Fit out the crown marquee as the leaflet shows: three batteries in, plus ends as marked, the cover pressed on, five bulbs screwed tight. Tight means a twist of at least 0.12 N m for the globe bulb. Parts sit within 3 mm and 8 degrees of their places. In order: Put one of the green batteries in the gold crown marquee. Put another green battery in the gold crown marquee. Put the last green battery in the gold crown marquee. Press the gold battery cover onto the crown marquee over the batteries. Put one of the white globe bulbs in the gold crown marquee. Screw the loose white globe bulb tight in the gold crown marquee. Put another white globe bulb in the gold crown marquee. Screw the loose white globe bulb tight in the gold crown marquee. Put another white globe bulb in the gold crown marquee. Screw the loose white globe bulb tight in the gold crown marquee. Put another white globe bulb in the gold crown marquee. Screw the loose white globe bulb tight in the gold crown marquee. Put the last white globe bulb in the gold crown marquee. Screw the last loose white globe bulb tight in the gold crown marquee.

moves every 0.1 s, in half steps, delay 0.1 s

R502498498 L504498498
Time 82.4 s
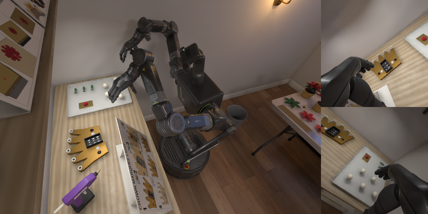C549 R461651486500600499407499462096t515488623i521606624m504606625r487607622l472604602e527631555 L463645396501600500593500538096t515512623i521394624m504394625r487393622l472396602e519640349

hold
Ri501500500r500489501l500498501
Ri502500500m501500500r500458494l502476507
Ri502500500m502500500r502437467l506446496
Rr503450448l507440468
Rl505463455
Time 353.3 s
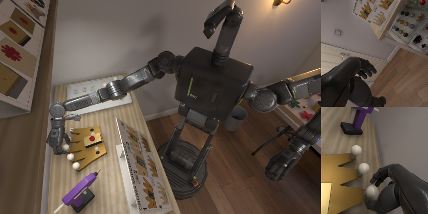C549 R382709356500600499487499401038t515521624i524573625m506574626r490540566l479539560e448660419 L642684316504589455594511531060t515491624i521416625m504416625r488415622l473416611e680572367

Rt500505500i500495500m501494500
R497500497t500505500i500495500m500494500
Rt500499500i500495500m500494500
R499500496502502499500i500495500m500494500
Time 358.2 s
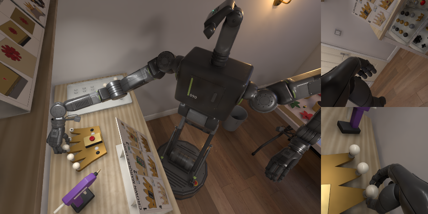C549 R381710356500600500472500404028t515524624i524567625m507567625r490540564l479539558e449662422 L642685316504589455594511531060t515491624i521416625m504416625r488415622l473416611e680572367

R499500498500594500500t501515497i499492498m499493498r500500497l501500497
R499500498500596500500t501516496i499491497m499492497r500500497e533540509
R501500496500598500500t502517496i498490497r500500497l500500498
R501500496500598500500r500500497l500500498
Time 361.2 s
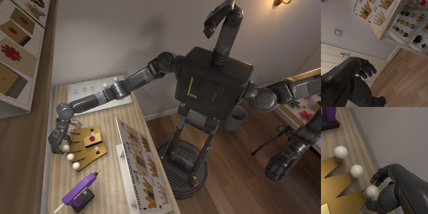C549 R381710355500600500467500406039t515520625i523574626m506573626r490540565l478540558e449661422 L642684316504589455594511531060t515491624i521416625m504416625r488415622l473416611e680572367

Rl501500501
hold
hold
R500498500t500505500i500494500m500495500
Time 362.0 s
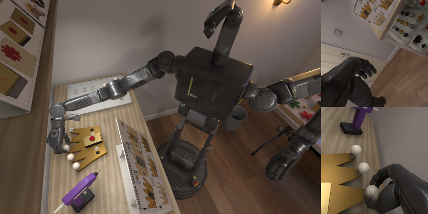C549 R381710356500600499487499401031t515522625i524567626m506568626r490540566l479540559e447659419 L642684316504589455594511531060t515491624i521416625m504416625r488415622l473416611e680572367

R500502500502504499500t501507499i500496499m500498499
R500502500502516499500t501514497i499494498m500497498r500501498l500500498
R500500500500528500500t502518496i499492498m500495497r500500497
R500500500501534502500t502515497r500500497l500500497
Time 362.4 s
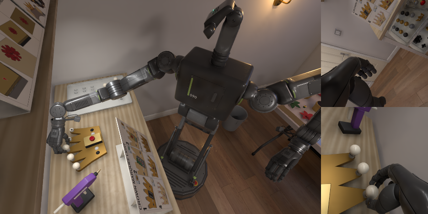C549 R381710356501600499479499402028t514523624i524566626m506566625r490541565l479540558e448661421 L642685316504589455594511531060t515491624i521416625m504416625r488415622l473416611e680572367

R499498498500538500500r500500497
R501498497500540500500r500500497l501501498
R502498499500538500500m500493498r500500497l501501498
R502498499500538500500
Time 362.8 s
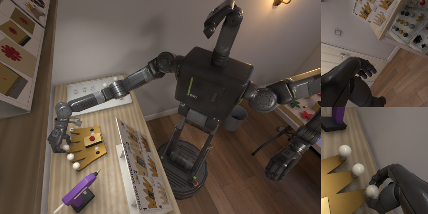C549 R381710356500600499451499413028t513524624i524566626m506567625r490540561l479540555e451665426 L642684316504589455594511531060t515491624i521416625m504416625r488415622l473416611e680572367

R499498498500540500500t504515496i498491497r500500497l500500498
R499498498500540500500t505517496i498490497m500491497l500500498
R499498498500536500500t506517496r500501497l500500498
R499498498500528500500t507517496l500501498
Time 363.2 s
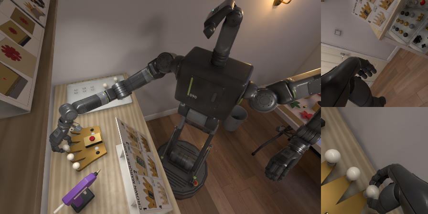C549 R381710356500600499431499427027t512524624i524565626m507567625r490540558l479541553e454668427 L642684316504589455594511531060t515491624i521416625m504416625r488415622l473416611e680572367

R499498498500520500500t508517496
R499498498500516500500r499501499
R499500498500498500500
Rt509517495r499502499
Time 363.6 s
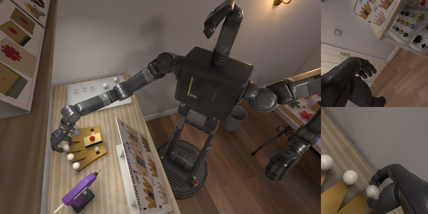C549 R381710356500600499423499436027t512524624i524565626m507567625r490542556l478542551e454669427 L642684316504589455594511531060t515491624i521416625m504416625r488415622l473416611e680572367

hold
hold
hold
Rt509518496m499491497
R501498497e488484515
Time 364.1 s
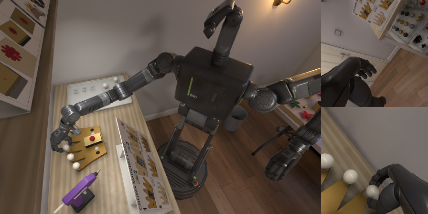C549 R381710356500600499425499434027t513524624i524565626m507567625r490543556l478542551e454669427 L642684316504589455594511531060t515491624i521416625m504416625r488415622l473416611e680572367

Re475468526
Re470460530
Re471458525
Rt510518495e474458522
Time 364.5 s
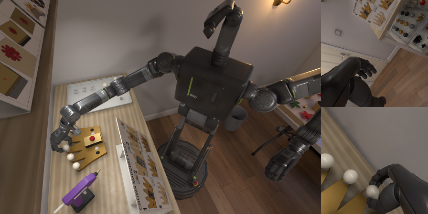C549 R381710356499600499425499434027t513524624i524565626m506567625r490543556l478542551e449661433 L642684316504589455594511531060t515491624i521416625m504416625r488415622l473416611e680572367

Re475456518
Re478456515
Re478458510
Re481460507
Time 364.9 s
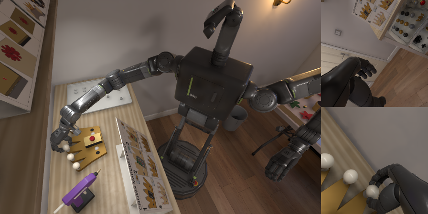C549 R381710356500600499425499434027t514524624i524565626m506567625r490543556l478542551e444652436 L642684316504589455594511531060t515491624i521416625m504416625r488415622l473416611e680572367

Re482462504
Re484460502
Re485462501
Rt510518495i498490497e487464498
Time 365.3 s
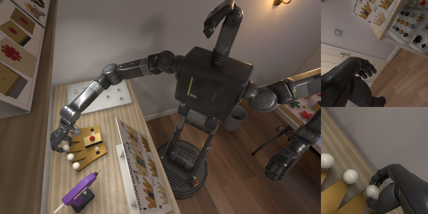C549 R381710356499600499425499434027t514524624i524565626m506567625r490543556l478542551e441644437 L642684316504589455594511531060t515491624i521416625m504416625r488415622l473416611e681572367

Re489468498
Re488466496
Re489468493
Re492468495
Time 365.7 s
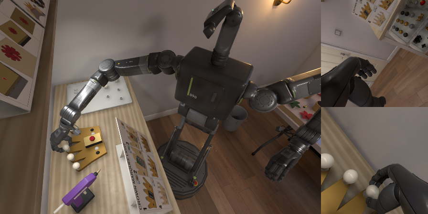C549 R381710356500600499425499434027t516524624i524565626m506567625r490543556l478542551e438637436 L642684316505589455594511531060t515491624i521416625m504416625r488415622l473416611e680572367

Re494472494
Re492470490
Re491470488
Rt506517496m499491496e494470489
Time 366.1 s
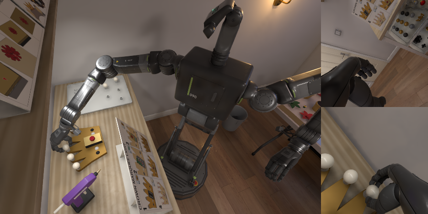C549 R381710356500600499425499434027t517524624i524565626m506567625r490543556l478542551e437631434 L642684316505589455594511531060t515491624i521416625m504416625r488415622l473416611e680572367

Re493474486
Re495470487
Re495474485
hold
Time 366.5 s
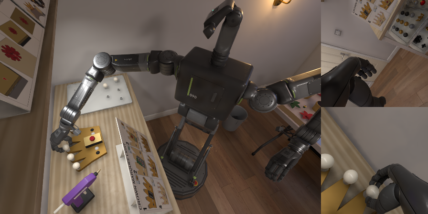C549 R381710356500600499425499434027t517524624i524565625m505566625r490543556l478542551e436625431 L642684316505589455594511531060t515491624i521416625m504416625r488415622l473416611e680572367

hold
Rt504518495m500492497
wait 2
Rt502509499i499495499m500496499
R499496498t501500500i500499500m500499500
Rt500499500i500501500m500501500
Rt501499500i500502500m500502500
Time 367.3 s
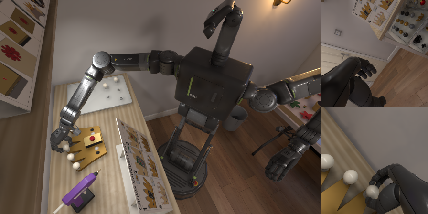C549 R381710356500600499425499434030t517522625i524566626m505567625r490543556l478542551e436625431 L642684316504589455594511531060t515491624i521416625m504416625r488415622l473416611e680572367

Rt501498500i500502500
Rt501498500i500503500m500503500
Rt499493500i500510500m500508500r500499504l500499502
Rt498495500l501498505
Rm501505500r500498507l500499504
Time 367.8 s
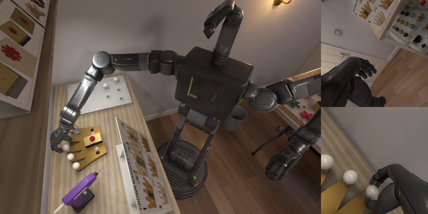C549 R381710356500600499425499434044t516517625i524576626m505575625r490542559l478540553e436625431 L642684316504589455594511531060t515491624i521416625m504416625r488415622l473416611e680572367

Rm501502500
Rr500501503l500500502
Ri499500500r500500502
R502488499r500500502l500500502
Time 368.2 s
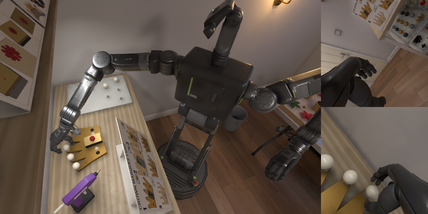C549 R381710356500600499425499434047t516516625i524578626m506577625r490541563l478540557e436625431 L642684316504589455594511531060t515491624i521416625m504416625r488415622l473416611e680572367

R503470501r500499502l500500502
R503452514500502500500
R506442540500506500500
R510444569500516500500l501499501
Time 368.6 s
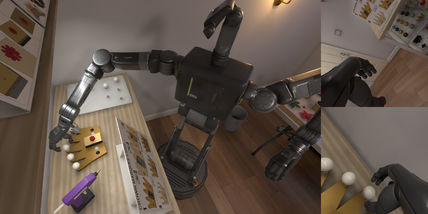C549 R382703358499600499424499435047t516516625i523578626m506577625r490540566l478540559e436621439 L642685316504589455594511531060t515491624i521416625m504416625r488415622l473416611e680572367

R513460593502528499500
R514478610502540499500
R516492615500548500500
R520502618500554500500
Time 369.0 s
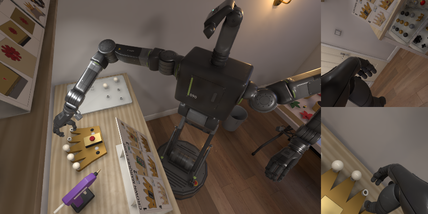C549 R385695379499600499411498454047t516516625i523578626m506577625r490540566l479539559e442618458 L642684316504589455594511531060t515491624i521416625m504416625r488415622l473416611e680572367

R523508617501558497500
R523508615501562497500
R519508617502566499500
R515508618502568499500e533500550 Le500498500
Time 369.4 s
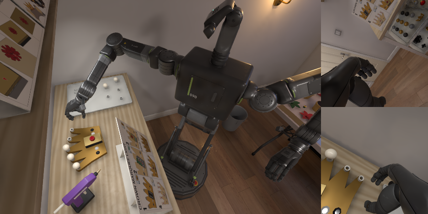C549 R390697404499600499400499495047t516516625i523578626m506577625r490540566l479539559e449617471 L642684316504589455594511531060t515491624i521416625m504416625r488415622l473416611e680572367

R515508618502568499500e533504545
R519506617501568497500
R522506620501568497500
R522504620502566499500
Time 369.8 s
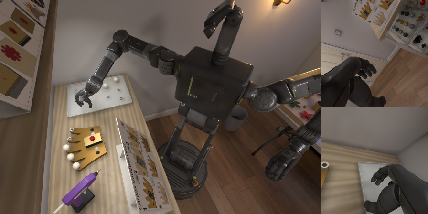C549 R394698429499600500410499543047t516516625i523578626m506577625r490540566l479539559e456617480 L642684316504589455594511531060t515491624i521416625m504416625r488415622l473416611e680572367

R523506617502564499500
R520508614502560499500e532502535
R516510615501556497500e535504532
R517512617499552498500e535504532
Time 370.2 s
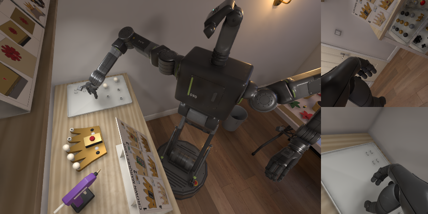C549 R399700458499600500442499581047t516516625i523578626m506577625r490540566l479539559e463617487 L642684316504589455594511531060t515491624i521416625m504416625r488415622l473416611e680572367

R517510617500544500500e536498529
R518508613502534499500e541496532
R517506606502520499500e543496531
R517504587502510499500e543496529
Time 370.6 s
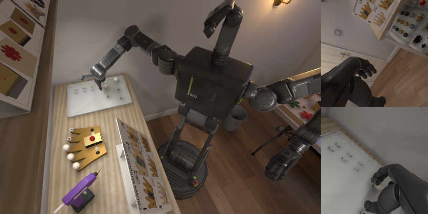C549 R403702482500600500464499593047t516516625i523578626m506577625r490540566l479539559e472616494 L642684316504589455594511531060t515491624i521416625m504416625r488415622l473416611e680572367

R512504562
R506504534
R503502514
hold
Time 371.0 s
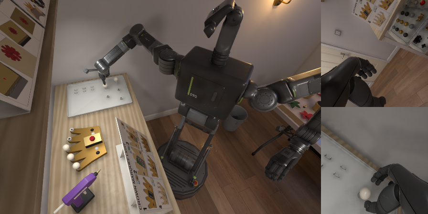C549 R405703491500600501466499594047t516516625i523578626m506577625r490540566l479539559e476616496 L642684316504589455594511531060t515491624i521416625m504416625r488415622l473416611e681572367

hold
hold
R501496497
hold
R499504498
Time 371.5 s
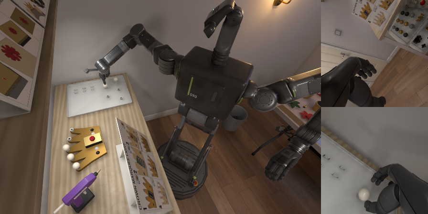C549 R406703491500600501465499594047t516516625i523578626m506577625r490540566l479539559e476616496 L642684316504589455594511531060t515491624i521416625m504416625r488415622l473416611e681572367

R499520496
R498532494
R500538494
R499534496
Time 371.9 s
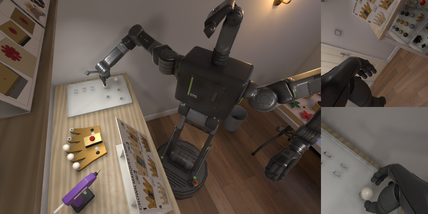C549 R405709491500600501465499594047t516516625i523578626m506577625r490540566l479539559e473617494 L642684316504589455594511531060t515491624i521416625m504416625r488415622l473416611e681572367

R499524496
R499514498
hold
hold
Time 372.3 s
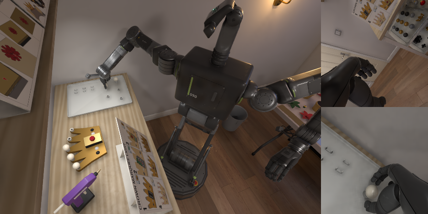C549 R405713491500600501465499594047t516516625i523578626m506577625r490540566l479539559e471618493 L642684316504589455594511531060t515491624i521416625m504416625r488415622l473416611e681572367

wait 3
R501496497
R503496497
hold
hold
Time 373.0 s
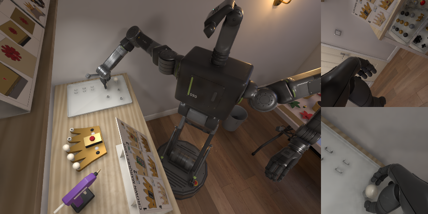C549 R405713491500600501465499594047t516516625i523578626m506577625r490540566l479539559e471618493 L642684316504589455594511531060t515491624i521416625m504416625r488415622l473416611e681572367

hold
Rt499505500i500494500m500495500
hold
Rt500505500i500494500m500495500
Rt500505500i500493500m500495500
Rt500504500i500493500m500495500
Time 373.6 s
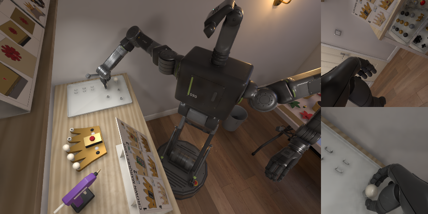C549 R405713491500600501465499594034t515522625i523570626m506571625r490540566l479539559e471618493 L642684316504589455594511531060t515491624i521416625m504416625r488415622l473416611e681572367

Rt500504500i500493500m500495500
Rt500500499i500499500m500495500
Ri500499499m500497500
Rt501508498i499493498m500497498
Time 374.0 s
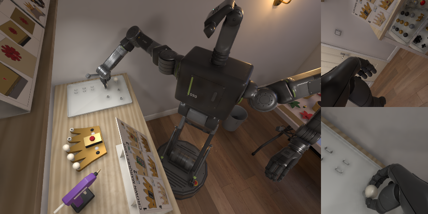C549 R405713491500600501465499594031t515522624i524567626m506566626r490540566l479539559e471618493 L642684316504589455594511531060t515491624i521416625m504416625r488415622l473416611e681572367

Rt501515498i499490498m500495498r500500497l500500497
Rt501515497i499491498l501500497
Rr500500497
Rt501513497m500495498r500500497l501501498
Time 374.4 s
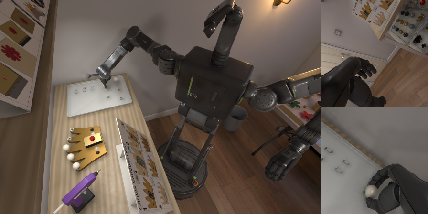C549 R405713491500600501465499594028t515524624i524566626m506566625r490540563l479539557e471618493 L642684316504589455594511531060t515491624i521416625m504416625r488415622l473416611e681572367

R499494496l501501498
R499478496r500500497l500500498
R497458491500498500500r500500497l500500498
R495440468500494500500
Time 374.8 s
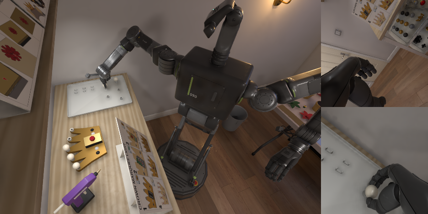C549 R405709490500600501465499594028t514524624i524566626m507566625r490540560l479540554e472617494 L642684316504589455594511531060t515491624i521416625m504416625r488415622l473416611e681572367

R491430440500486500500t502513497r500501497l500501498e513490508
R483442413500470500500t502514497l500501498e500494500
R477464396500456500500t502516496i499490497m499494497e486498490
R472482382500444500500t502517496r500501499l500501499e477498485
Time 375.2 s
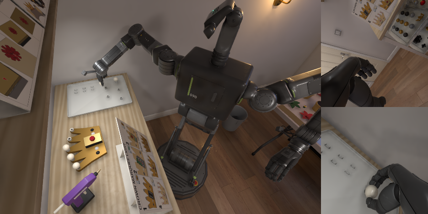C549 R401698474499600501447499585027t515524624i524566626m506566625r490541557l478541552e472615494 L642684316504589455594511531060t515491624i521416625m504416625r488415622l473416611e680572367

R473494380500438500500
R474500382500434500500m500494498r500502499
R475504386500432500500t503518496i498490497
R477504389498430501500i498489497m500493498
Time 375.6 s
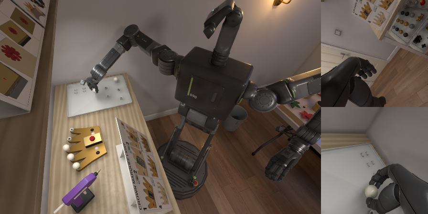C549 R396698453500600501418499557027t514524624i525566626m506566624r490542556l478542551e465615488 L642684316504589455594511531060t515491624i521416625m504416625r488415622l473416611e680572367

R477502391498430501500
R478502393500430500500
R479504390501430502500
R477506391498430501500
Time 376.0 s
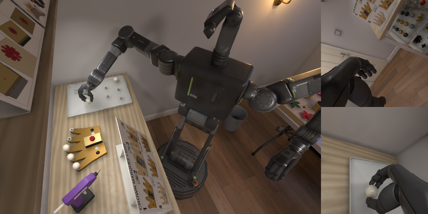C549 R391699430499600501400499510027t515524624i524566626m506566625r490543556l478542551e458615482 L642684316504589455594511531060t515491624i521416625m504416625r488415622l473416611e680572367

R475506390498430501500
R473506384498434501500
R472504376500436500500
R474500375500442500500
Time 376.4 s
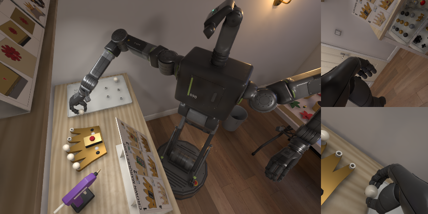C549 R385701406500600500408499461027t515524624i524566626m506565625r490543556l478542551e448617470 L642684316504589455594511531060t515491624i521416625m504416625r488415622l473416611e680572367

R478498380499450503500
R478500387499464503500e460512419
R481502401500480500500e469510420
R482500421e475506430
